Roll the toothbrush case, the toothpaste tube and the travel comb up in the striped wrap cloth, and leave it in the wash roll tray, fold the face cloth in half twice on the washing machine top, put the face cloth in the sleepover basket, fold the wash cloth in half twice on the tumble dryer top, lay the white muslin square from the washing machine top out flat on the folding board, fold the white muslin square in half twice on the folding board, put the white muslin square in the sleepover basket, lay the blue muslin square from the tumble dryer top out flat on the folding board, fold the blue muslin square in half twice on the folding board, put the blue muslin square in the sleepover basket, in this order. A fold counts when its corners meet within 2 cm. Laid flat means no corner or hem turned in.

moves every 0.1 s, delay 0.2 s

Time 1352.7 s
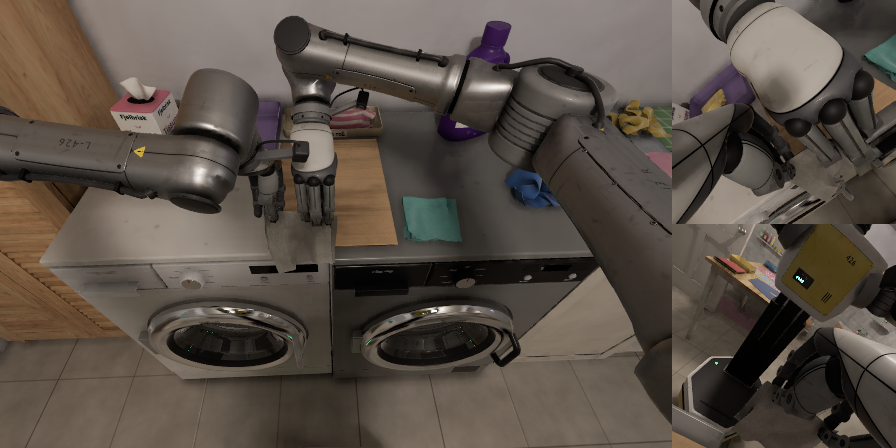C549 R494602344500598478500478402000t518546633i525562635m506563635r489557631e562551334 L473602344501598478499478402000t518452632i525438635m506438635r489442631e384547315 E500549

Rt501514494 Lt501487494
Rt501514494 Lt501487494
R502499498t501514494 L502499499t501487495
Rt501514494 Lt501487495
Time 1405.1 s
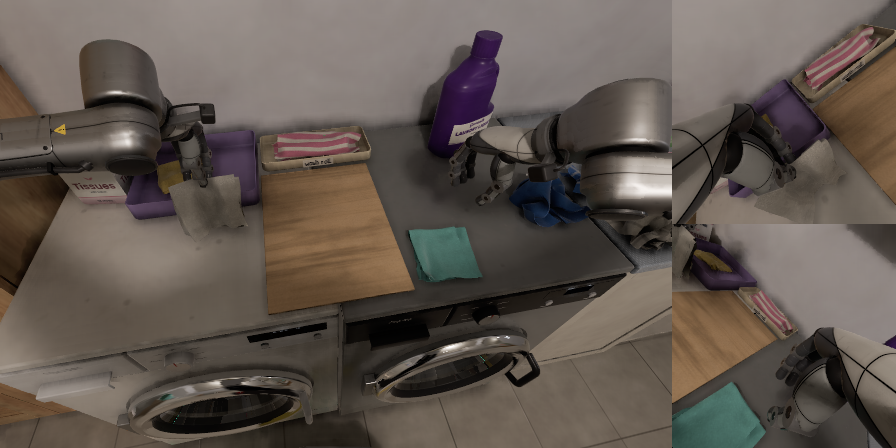C549 R559595354495599509452490587036t514525634i525577635m507577635r489578631e645533276 L438598363502599488515488402000t518455633i525439635m506439636r489444631e364547296 E500549

Lt501483493
Lt501483493
Lt501483493
L499500503t501483493
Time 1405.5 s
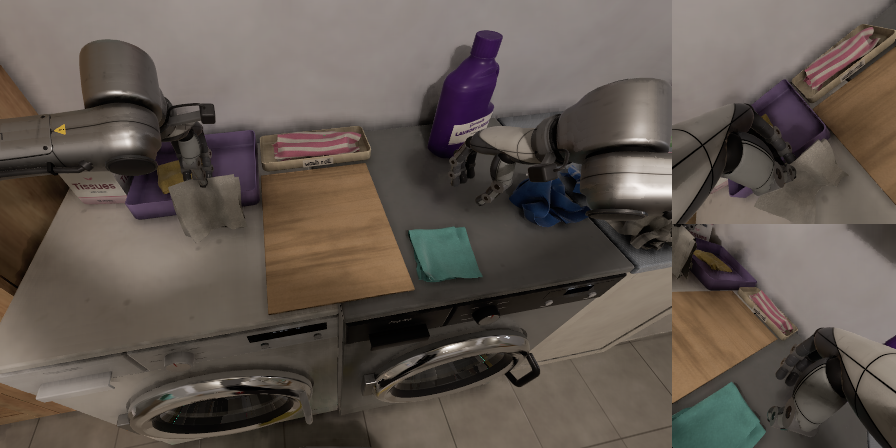C549 R559595354495599509452490587036t514525634i525577635m507577635r489578631e645533276 L438598363502599488515488402000t518455633i525439635m506439636r489444631e364547296 E500549

L497503509499500500500t501483493
L496505514t501483493
L496505516499500500500t501483493
L496505516499500500500t501483493
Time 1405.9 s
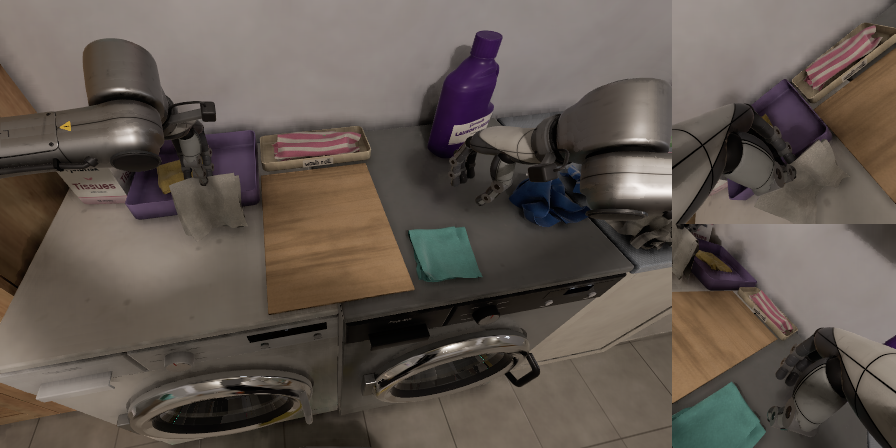C549 R559595354495599509452490587036t514525634i525577635m507577635r489578631e645533276 L437599366502599487515486402000t518455633i525439635m506439636r489444631e365547297 E500549

L495505516t501483493
L496506516499500500500t501483493
L497507516t501483493
L497508515499500500500t501483493
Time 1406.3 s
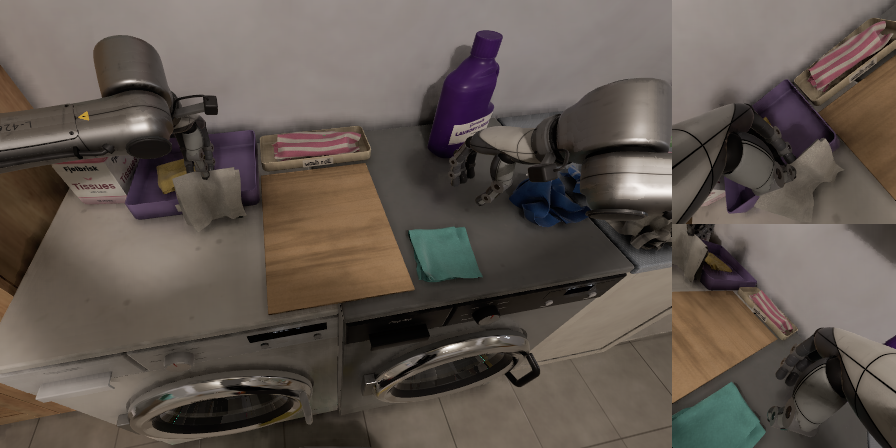C549 R559595354495599509452490587036t514525634i525577635m507577635r489578631e645533276 L435601373502599485515485402000t518455633i525439635m506439636r489444631e367549299 E500549

L497509515t501483493
L497509515499500499500t501483493
L497508515t501483493
L498507515499500500500t501483493
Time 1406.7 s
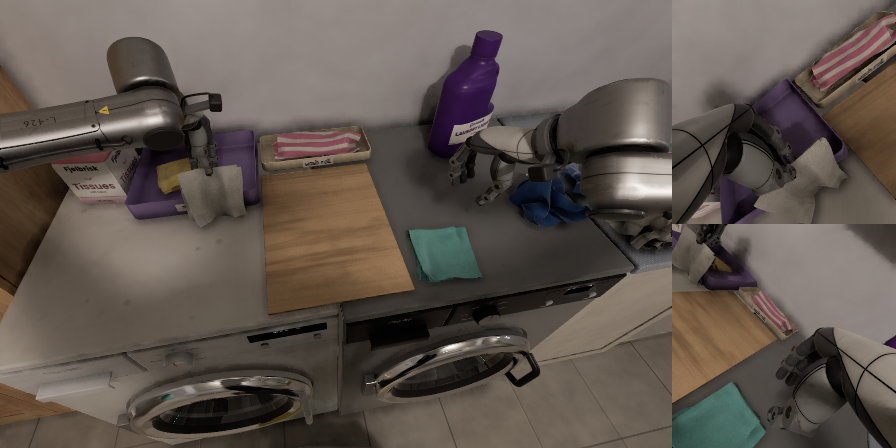C549 R559595354495599509452490587036t514525634i525577635m507577635r489578631e645533276 L434605380502598483515482403000t518455633i525439635m506439636r489444631e370552303 E500549

L498507515t501483493
L498507516500500500500t501483493
L497508515t501483493
L497508515t501483493
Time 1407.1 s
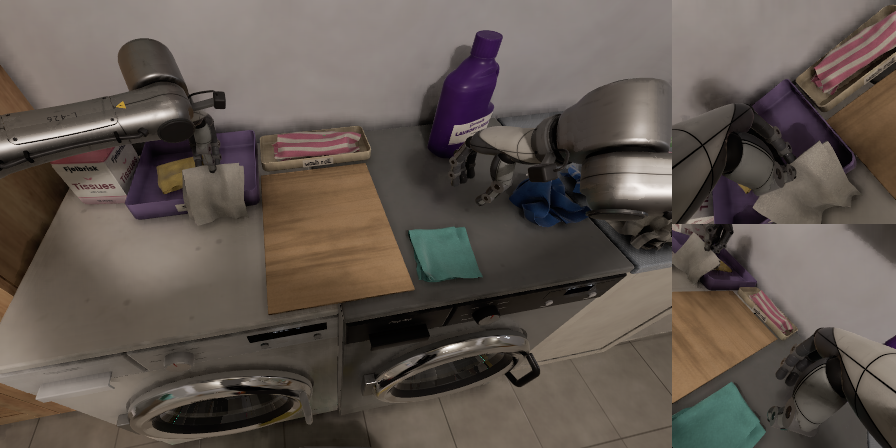C549 R559595354495599509452490587036t514525634i525577635m507577635r489578631e645533276 L434609387503598480514480403000t518455633i525439635m506439636r489444631e373554306 E500549

L497508515t501483493e510503509
L497507515t501483493
L498507515t501483493
L497507515t501483493
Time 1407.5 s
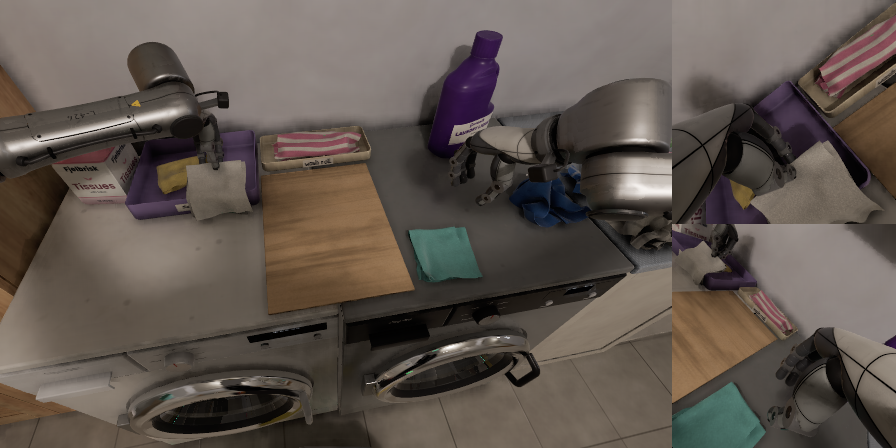C549 R559595354495599509452490587036t514525634i525577635m507577635r489578631e645533276 L432613394503598480514480403000t518455633i525439635m506439636r489444631e377556309 E500549

L497507515502500500500t501483493
L497507514t501483493
L497507515t501483493
L497507515502500500500t501483493
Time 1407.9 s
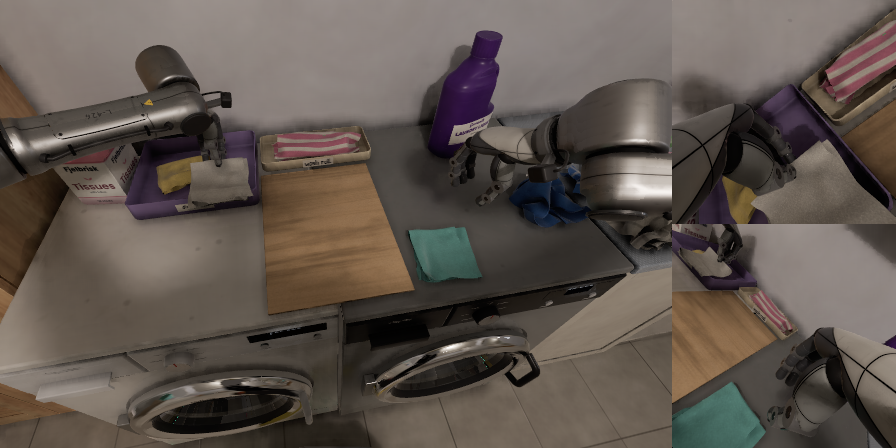C549 R559595353495599509452490587036t514525634i525577635m507577635r489578631e645533276 L431616401503598481514481403000t518455633i525439635m506439636r489444631e380558312 E500549

L497507515503500501500t501483493
L497506515505500501500t501483493
L496505515505499501500t501483493
L497505515505500500500t501483493
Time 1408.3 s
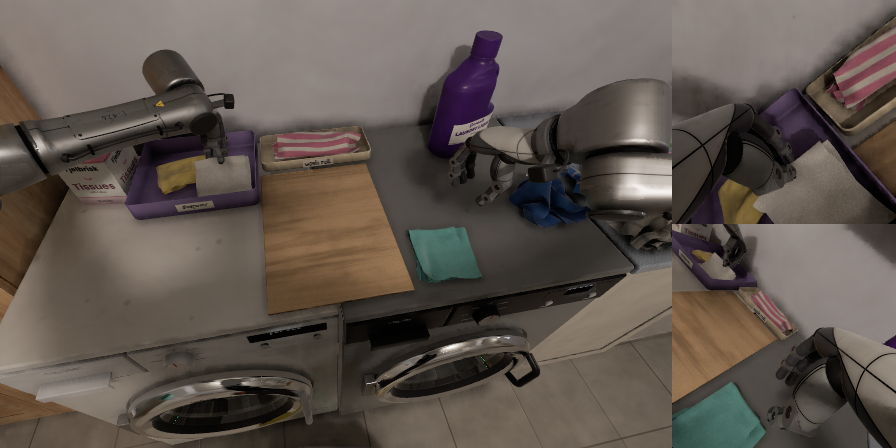C549 R559595353495599509452490587036t514525634i525577635m507577635r489578631e645533276 L430620408502599484514483402000t518455633i525439635m506439636r489444631e384560314 E500549

L498506515506500501500t501483493
L498504511t501483493
L499501505t501483493
Lt501483493
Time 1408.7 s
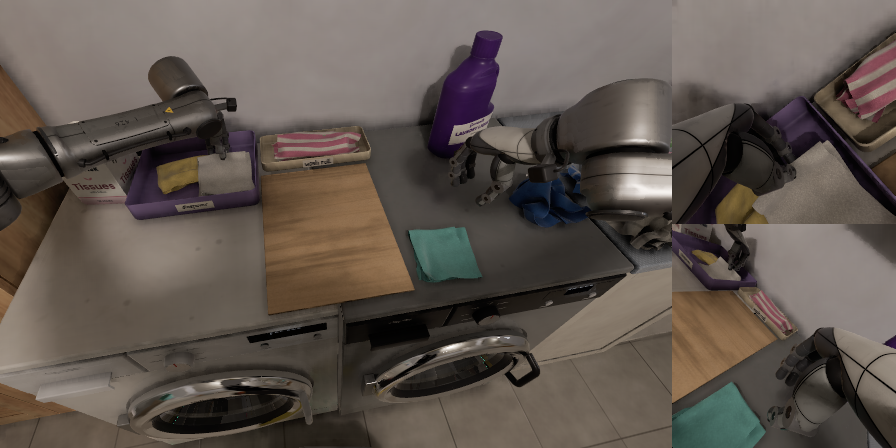C549 R559595353495599509452490587036t514525634i525577635m507577635r489578631e645533276 L429622415501600491515491402000t518455633i525439635m506439636r489444631e387563316 E500549

L499499499501500500500t501483493
Lt501483493
Lt501483493
Lt501483493
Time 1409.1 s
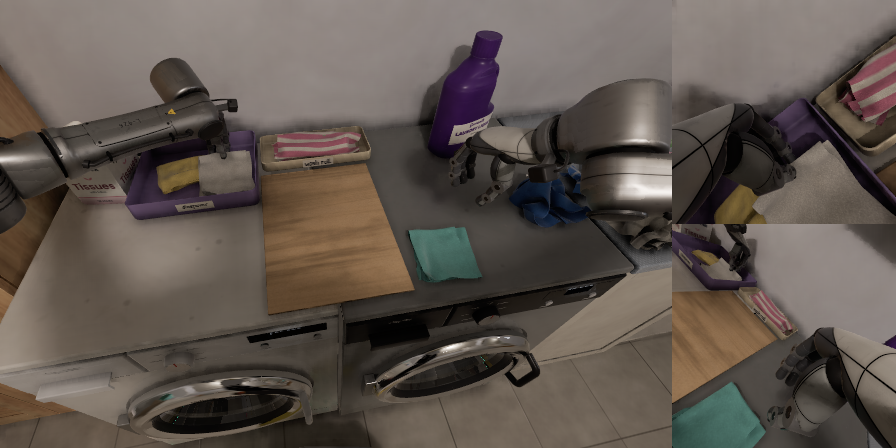C549 R559595353495599509452490587036t514525634i525577635m507577635r489578631e645533276 L429623416501600492515492401000t518455633i525439635m506439636r489444631e388564316 E500549

L499500500501501500500t501483493
L497501502501502500500t501483493
L495502503502503500500t501483493
L495502504502503500500t501483493
L496503505502503500500t501483493
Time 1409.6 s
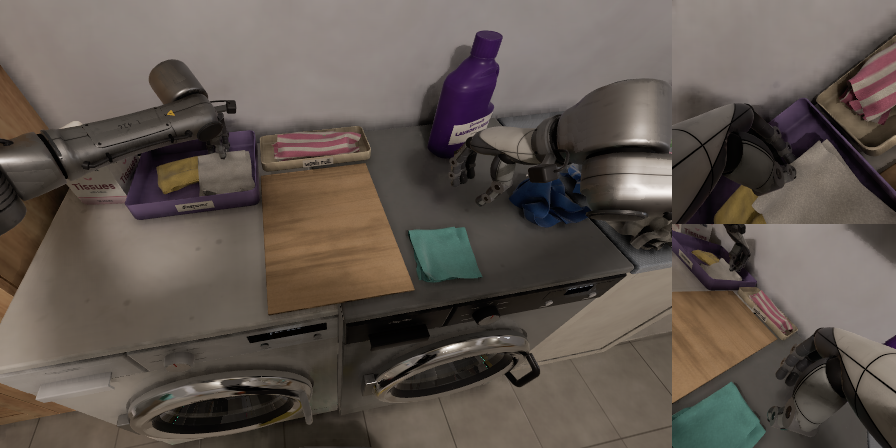C549 R559595353495599509452490587036t514525634i525577635m507577635r489578631e645533276 L428623417501600493513493401000t518455633i525439635m506439636r489444631e388564316 E500549

L497503505502503499500t501483493
L496504504503503500500t501483493
L497505503503501500500t501483493
L498506502503500500500t501483493
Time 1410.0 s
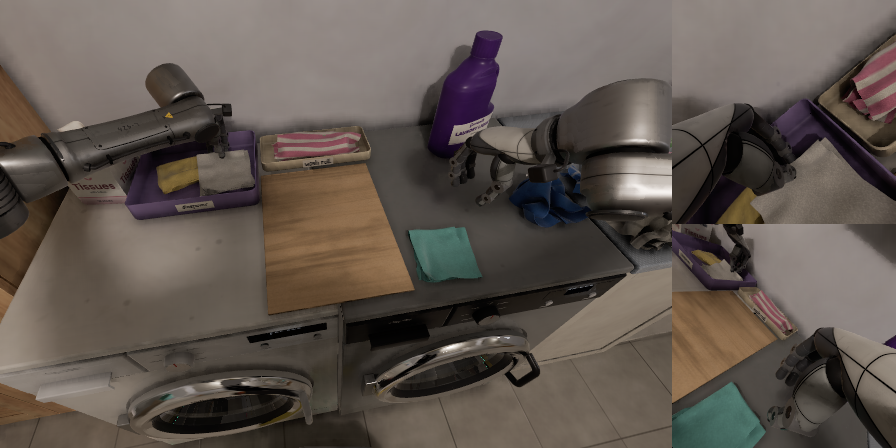C549 R559595353495599509452490587036t514525634i525577635m507577635r489578631e645533276 L427625420501600495508495400000t518455633i525439635m506439636r489444631e388565316 E500549

L499506503503500500500t501483493
L499504502503500500500t501483493
Lt501483493
L499500499t501483493
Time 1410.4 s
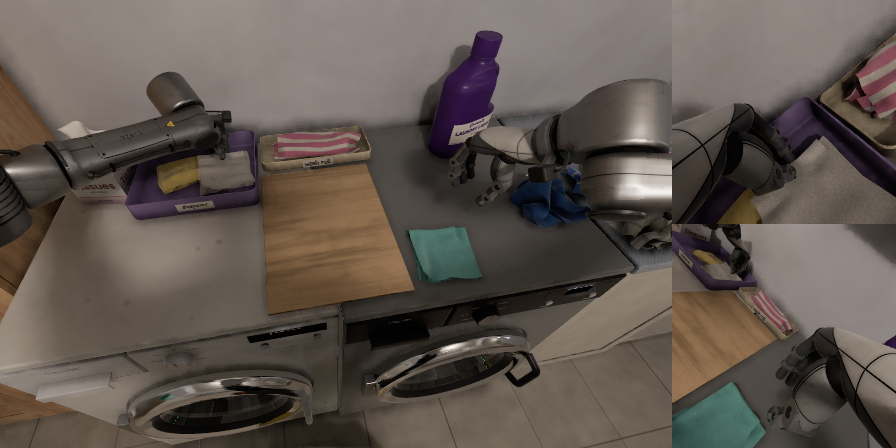C549 R559595353495599509452490587036t514525634i525577635m507577635r489578631e645533276 L426628422501600499508499400000t518455633i525439635m506439636r489444631e388568316 E500549

Lt501483493
Lt501483493
Lt501484493
L500499499t501486494i498510496m500506497
L500498500t500494498i499506498m500504499r500498500
L500497501t499505501i500499500m500499500r500493500
L499497501t499505501m500500499r500495500e504494505
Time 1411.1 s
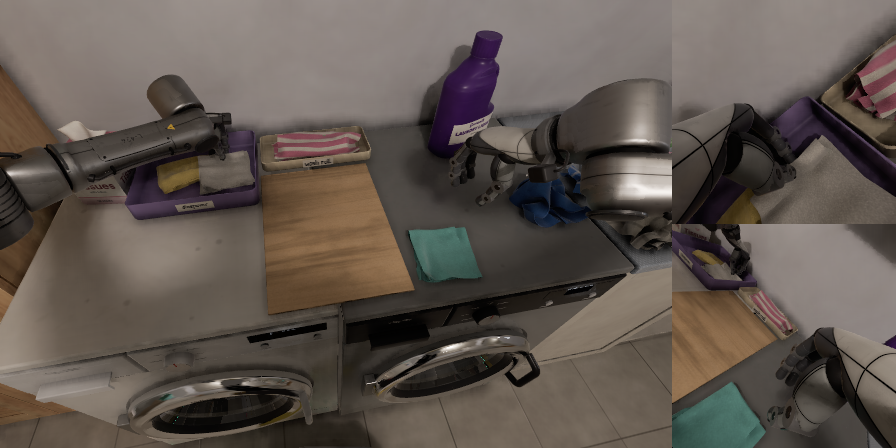C549 R559595353495599509452490587036t514525634i525577635m507577635r489578631e645533276 L426628422501600500508500400000t518455633i525439635m506439636r489444631e388568315 E500549

Lt499508501i500496500m500497499r500494500e503496503
L499497500500500501500t499505500i500497500m500498500r500497500
L499497500t499504500i500497500m500497500r500496500
L500496501
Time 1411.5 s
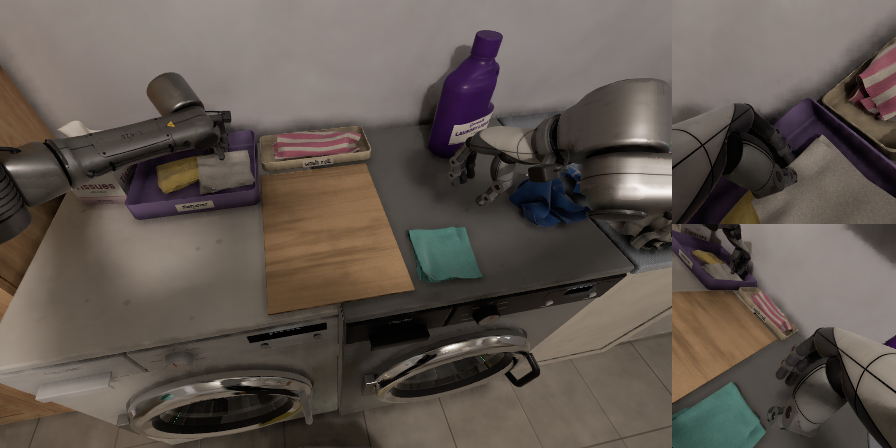C549 R559595353495599509452490587036t514525634i525577635m507577635r489578631e645532276 L425627423501600500508500400006t517460634i525438635m507439635r489438631e388567316 E500549

L500495500t499503500i500497500m500496500r500496500
L500493500i500497500
L499491500501500500500t499503500i500497500m500496500r500497500
L499490500t499506500i500495500m500494500r500495500
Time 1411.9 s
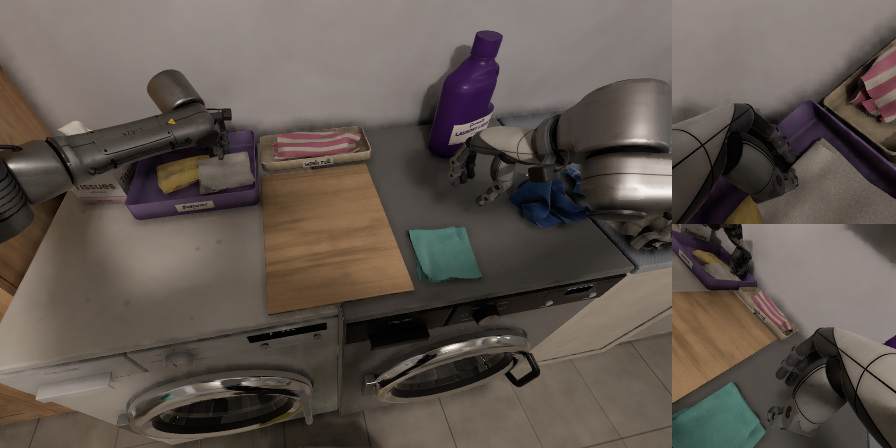C549 R559595353495599509452490587036t514525634i525577635m507577635r489578631e645533276 L425626423500600500508500400013t516464634i525435635m507435635r489434631e389566317 E500549

L499492500501500500500i500495500r500495500
hold
hold
hold
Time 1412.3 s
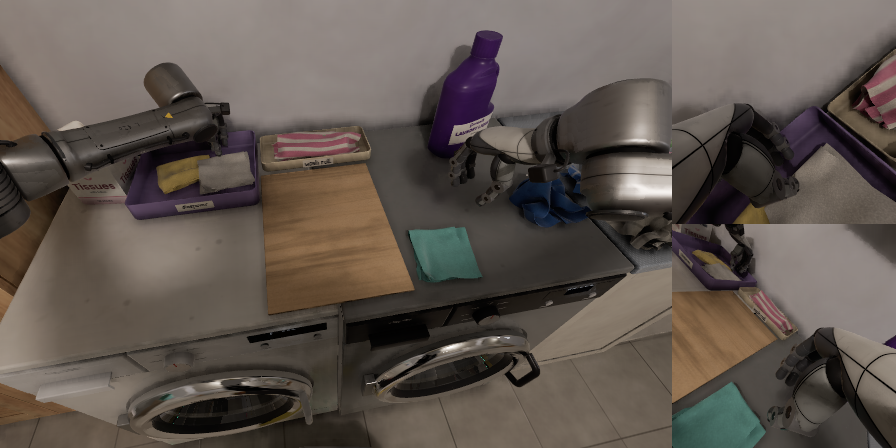C549 R559595353495599509452490587036t514525634i525577635m507577635r489578631e645533276 L425623424500600501508501400025t515470634i525429635m507429635r489428631e389565317 E500549

L500497498
L500491493502500500500m500499500r500499500
L501485489504499500500t500501500i500499500
L501482487505499500500
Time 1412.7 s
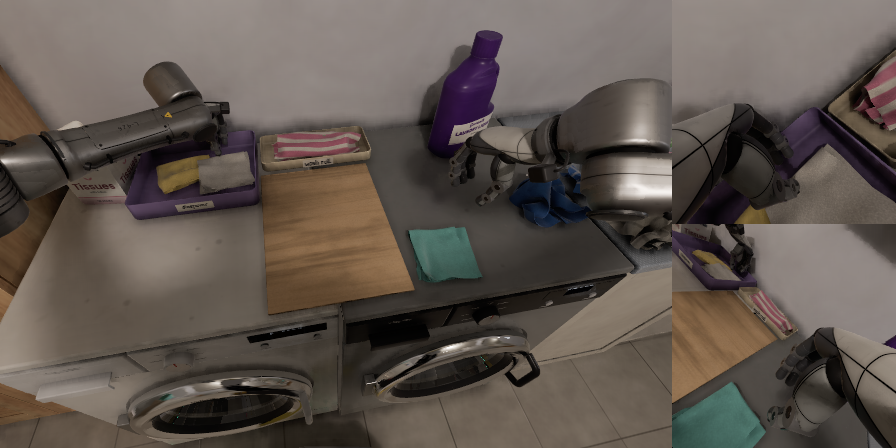C549 R559595353495599509452490587036t514525634i525577635m507577635r489578631e645533275 L425622424500600502508502400027t515471634i525428635m507428635r489427631e388565316 E500549

L502482486505499500500
L501486484504499500500
L501490482504498500500
L501494480504498500500
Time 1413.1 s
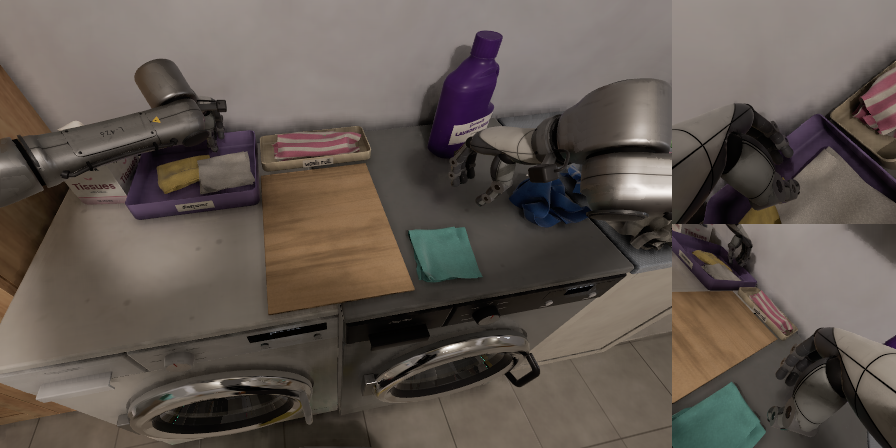C549 R559595353495599509452490587036t514525634i525577635m507577635r489578631e645533276 L426615419499600509509509401029t515472634i525427635m507427635r489426631e382563312 E500549

L501496478503498500500
L501497477503499500500e488500489
L501497477503499501500
L500496478503498501500
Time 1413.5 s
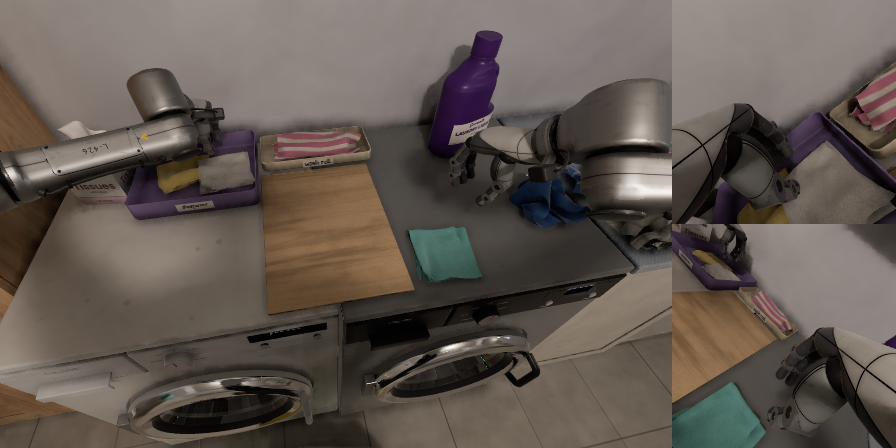C549 R559595353495599509452490587036t514525634i525577635m507577635r489578631e645533276 L426613411499599515512515402029t515472634i525427635m507427635r489426631e376564307 E500549

L500497480503498500500
L500498487
hold
hold
